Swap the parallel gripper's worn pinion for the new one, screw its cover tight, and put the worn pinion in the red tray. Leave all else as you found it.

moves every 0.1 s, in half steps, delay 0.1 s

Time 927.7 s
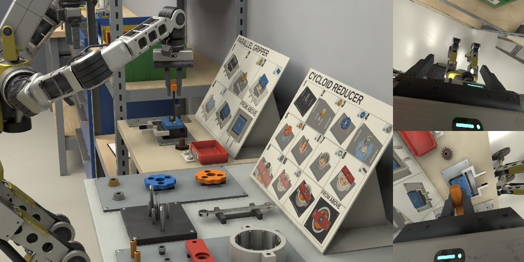C517 R485612708500600500402500482017e435583663 L396592803500600500539500408110e370571861

R499502498500392500500e502506499
R499502498500394500500
R499500498500394500500e494490499
R499500498498394501500
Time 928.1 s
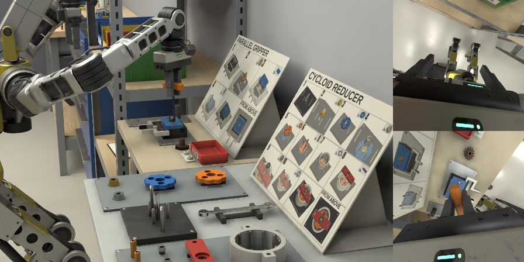C517 R485613708500600500455500411017e435584662 L396592803500600500539500408110e370571861

R499498498500396500500
R500500500500406500500
R499500498500418500500e500500500
R499500498500438500500
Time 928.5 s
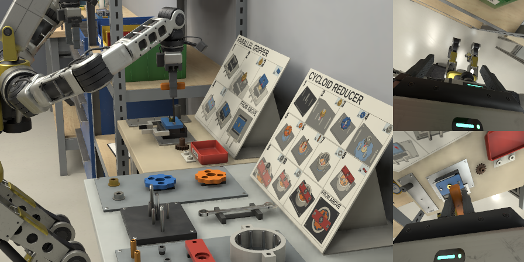C517 R484612708500600500525500403017e436585662 L396592803500600500539500408110e370571861

R500500500500458500500
R502502499498478501500
R502502499
hold
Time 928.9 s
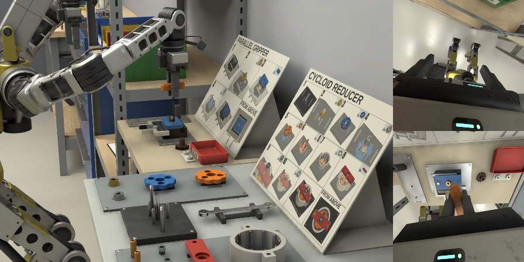C517 R484613707500600500544500410017e436585662 L396592803500600500539500408110e370571861

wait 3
R500502500
hold
R500502500
R500504500
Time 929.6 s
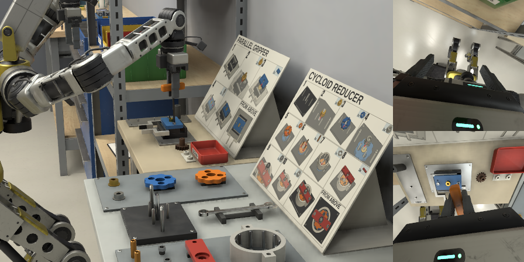C517 R485613707500600500543500410017e436585662 L396592803500600500539500408110e370571861

R500504500
R500504500
hold
R500502500
